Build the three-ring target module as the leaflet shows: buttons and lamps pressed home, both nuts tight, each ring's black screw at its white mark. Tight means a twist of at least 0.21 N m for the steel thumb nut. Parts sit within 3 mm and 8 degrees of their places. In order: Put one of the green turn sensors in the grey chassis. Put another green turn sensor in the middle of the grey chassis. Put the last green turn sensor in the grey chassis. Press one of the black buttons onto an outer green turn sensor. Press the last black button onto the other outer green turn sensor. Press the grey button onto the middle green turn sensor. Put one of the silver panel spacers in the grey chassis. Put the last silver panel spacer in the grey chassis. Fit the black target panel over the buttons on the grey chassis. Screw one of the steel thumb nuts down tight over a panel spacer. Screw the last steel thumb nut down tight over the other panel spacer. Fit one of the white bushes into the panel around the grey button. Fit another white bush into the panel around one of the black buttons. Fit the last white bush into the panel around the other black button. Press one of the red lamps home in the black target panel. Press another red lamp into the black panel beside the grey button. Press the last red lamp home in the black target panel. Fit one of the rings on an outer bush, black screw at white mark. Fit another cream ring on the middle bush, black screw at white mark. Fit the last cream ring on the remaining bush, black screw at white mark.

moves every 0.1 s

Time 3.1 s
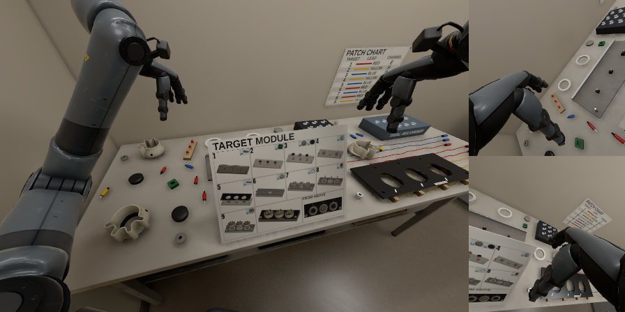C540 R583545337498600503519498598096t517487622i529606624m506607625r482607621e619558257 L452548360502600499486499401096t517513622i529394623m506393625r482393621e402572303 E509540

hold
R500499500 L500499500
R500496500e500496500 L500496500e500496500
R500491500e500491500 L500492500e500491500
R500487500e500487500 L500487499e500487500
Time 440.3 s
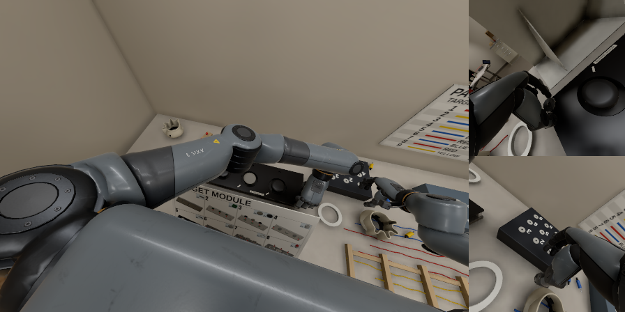C557 R620647296498600503530498595052t517512624i527581624m506581625r487540567e622539207 L563657296498600501537500593023t516481623i526427625m506456574r487460566e498576300 E517557

L500499501501484500500m500500501r500500501
L500500502501476500500m500500501
L500500502500471500500e473501524
L500500502499470499500
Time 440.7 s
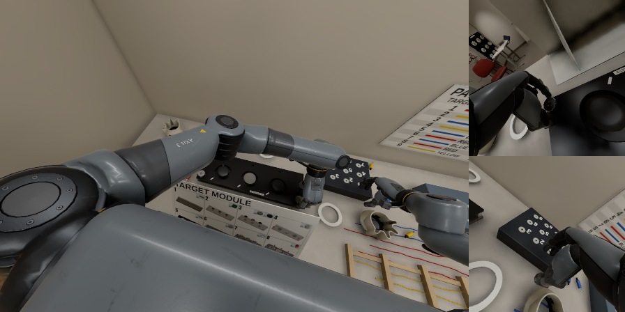C557 R620647296498600503530498595052t517512624i527581624m506581625r487540567e622539207 L563657297497600502500498600023t517481623i526427625m506456575r487460566e490576308 E517557

L500500501499470499500
L500500501500470500500e470497519
L499500501500469500500
L499499501500470499500
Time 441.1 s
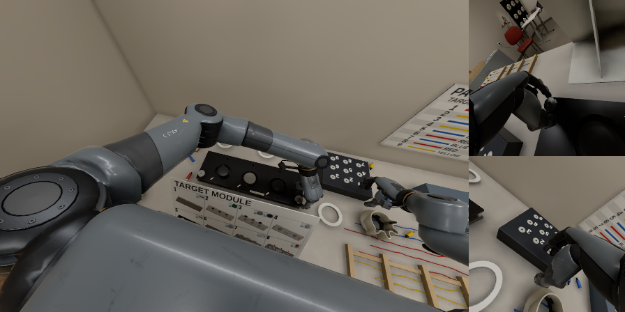C557 R620646296498600503530498595052t517512624i527581624m506581625r487540567e622539207 L563657297496600500455498589023t517481623i526427625m506456575r487460566e477575317 E517557

L499499501500470499500e476490513
L499500502500470500500
L499501502500470500500
L499501501500470499500
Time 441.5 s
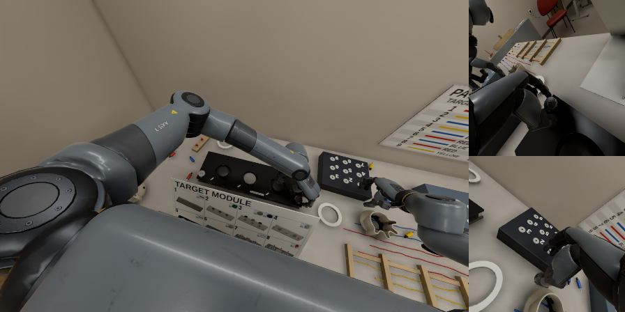C557 R620647296498600503530498595052t517512624i527581624m506581625r487540567e622539207 L563658298497600499420498560023t517481623i526427625m506456575r487460566e468571322 E517557

L499500501500472499500e482501505
L499500500499477499500
L499500500500483499500
L500500500500490500500
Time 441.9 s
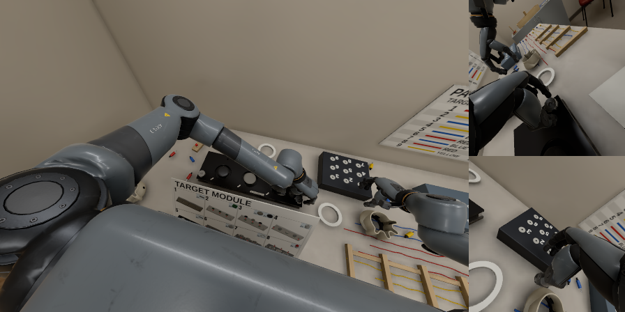C557 R620647296498600503530498595052t517512624i527581624m506581625r487540567e622539207 L562657298498600497405499532023t517481623i526427625m506456575r487460566e461574323 E517557

hold
hold
hold
Lt500497500i499504500
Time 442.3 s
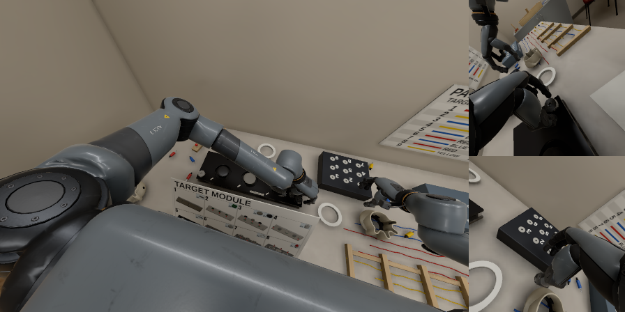C557 R620647296498600503530498595052t517512624i527581624m506581625r487540567e622539207 L562658298498600497405499531023t517481623i526427625m506456575r487460566e460575322 E517557

Lt500495500i499505500
Li499505500
Lt500499500i500501500
Lt501493499i499509498m500500499r500500499
Lt502485497i499516495m500500497r500500497
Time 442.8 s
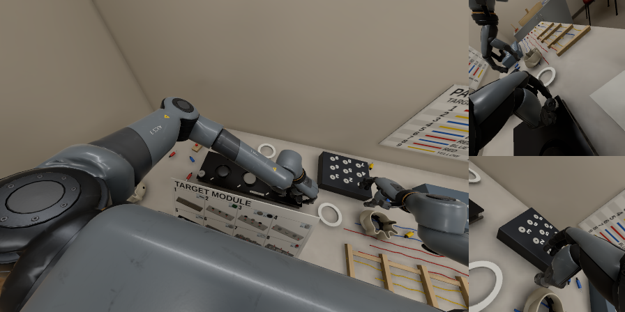C557 R620647296498600503530498595052t517512624i527581624m506581625r487540567e622539207 L562658298498600497405499531016t517477623i525432625m506456575r487460566e460575322 E517557

L499500500500501500500t502480495i498520493
L499499500501506500500t502483495i499517494m500500497r500500497
L500499499501512500500t502485496i499515495m500500497r500500497
L500500499500518500500t502489497i499513496m500500497
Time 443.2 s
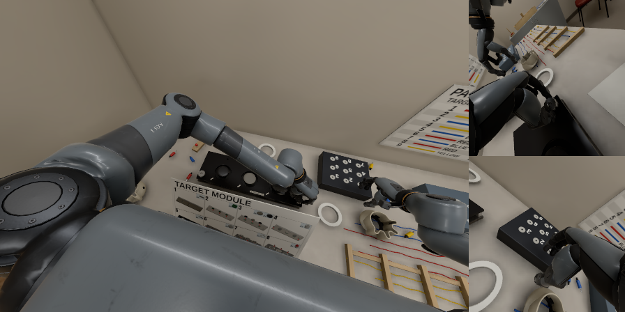C557 R620647296498600503530498595052t517512624i527581624m506581625r487540567e622539207 L562658298498600498407499537013t516474623i525433625m506456571r487460563e463572323 E517557

L500499500500522500500t502490498i499511497m500500497r500500497
L500499500500524500500t502492499i499510498m500500497r500500497
L500499499500524500500t502493499i499510498m500500497
L500499499500524500500i499509498m500500497r500499498
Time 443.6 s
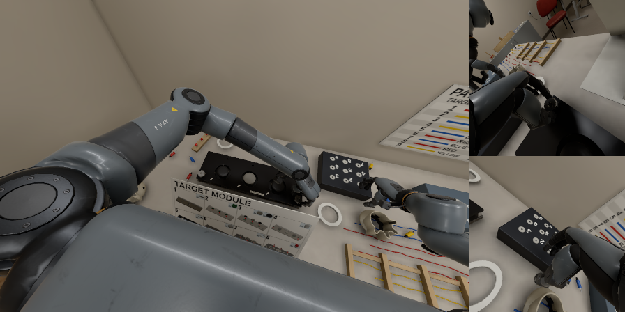C557 R620647296498600503530498595052t517512624i527581624m506581625r487540567e622539207 L563658298498600499427499568014t516475623i525433625m506456567r487460559e469570322 E517557

L500499499500525500500t501495499i499507498m500500497
L500500499500525501500t501497500i500505499m500500499r500498499
L500500499500524501500t501498500i500504499m500500501r500499501
L500500499500524500500t501499500i500503499m500500503r500500502
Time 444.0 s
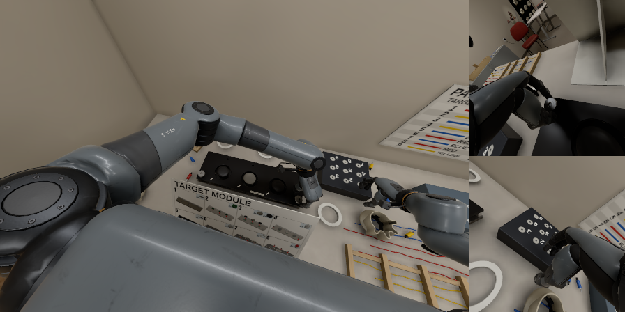C557 R620647296498600503530498595052t517512624i527581624m506581625r487540567e622539207 L563657297497600500457499590015t517476624i525433625m506456565r487458558e476575317 E517557

L499500499500524500500m500500504r500501503e522501488
L499500499500523500500t500499500m500500504r500501504
L500500500501523500500i500502500m500500503
L500500500501524500500t500496499i500504499
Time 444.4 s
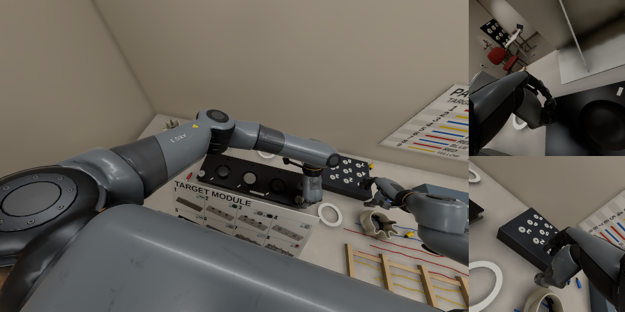C557 R620647296498600503530498595052t517512624i527581624m506581625r487540567e622539207 L563657297498600500492499600016t517476624i525432625m506456570r487459562e485576312 E517557

L500500500500524501500t500495499i500506499m500500499r500500499
L499500500500523501500t500497499i500505499
L499500500501522500500
L499500500501519500500
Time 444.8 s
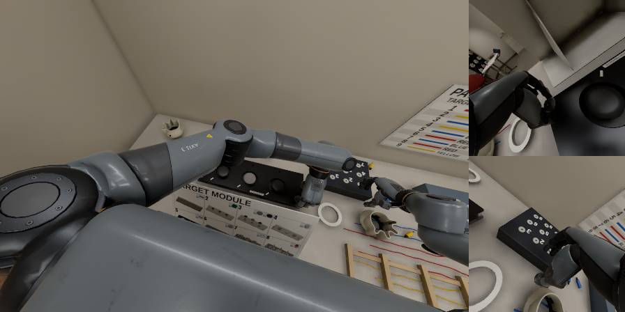C557 R620647296498600503530498595052t517512624i527581624m506581625r487540567e622539207 L563658296498600501527500596015t517476623i525432625m506456569r487459561e495577303 E517557

L499500500501514500500t500496500i500506499
L500500500500507500500t500495499i499508498m500500499r500499499
Lt500494499m500500497r500499498
Lt500495499i499507498r500499498
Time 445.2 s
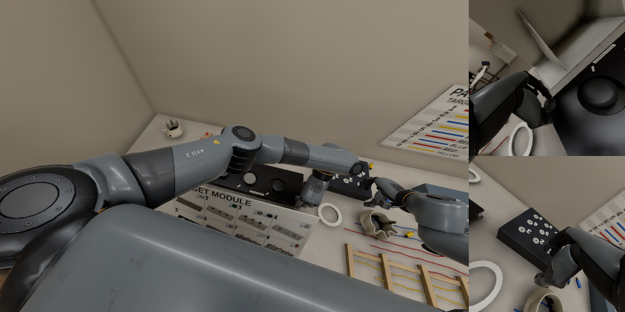C557 R620647296498600503530498595052t517512624i527581624m506581625r487540567e622539207 L563657296498600501540500592015t517475623i525433625m506456568r487459561e498576300 E517557

Lt500497499i499505499m500500499
Lt501498500i500503500
Lt500499500i500501500r500500501
Lt500501500i500500499
Lt500501500i500499500
Lt500502500i500498500
Lt500503500i500498500
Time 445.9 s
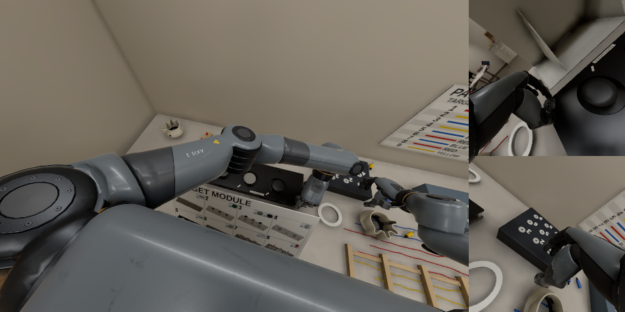C557 R620647296498600503530498595052t517512624i527581624m506581625r487540567e622539207 L563658296498600502539499592018t516477623i526430625m506456566r487458560e499576299 E517557

Lt500504500i500496500m500500502r500501501
Lm500500505r500501504
Lm500500506r500501505
Lm500500505
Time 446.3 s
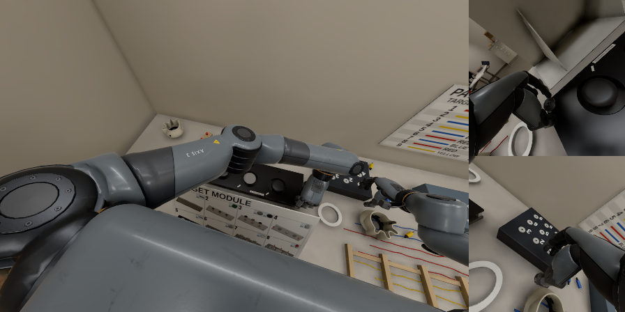C557 R620647296498600503530498595052t517512624i527581624m506581625r487540567e622539207 L563658296498600502539499592023t516480623i526426625m506456572r487459564e499576299 E517557

L499500500500498500500m500500504r500501503
L499500500500492500500e494497509
L500500501501485500500
L500500502501477500500
